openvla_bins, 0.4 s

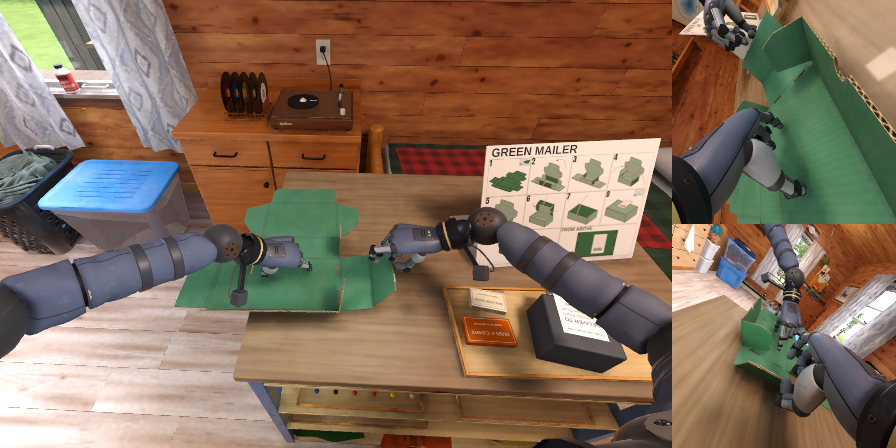R 112 97 678, -41 61 68, -91 -34 -24, 18, tips 13 28 101, 16 78 108, 6 43 75, -10 38 68, -21 39 60. L -117 115 748, -5 42 91, -98 15 -13, 64, tips 16 9 123, 17 -98 125, 7 -43 74, -10 -40 66, -22 -39 59. Base. Head -12 46. Camera 633, 0 -70 -72

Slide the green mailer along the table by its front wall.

135 106 109 127 141 98 77 131 121 133 128 128 128 128 128 128 128 130 127 128 128 128 128 128 128 128 128 128 167 128 128 128 127 130 129 128 128 128 128 128 128 128 128 128 128 128 128 128 128
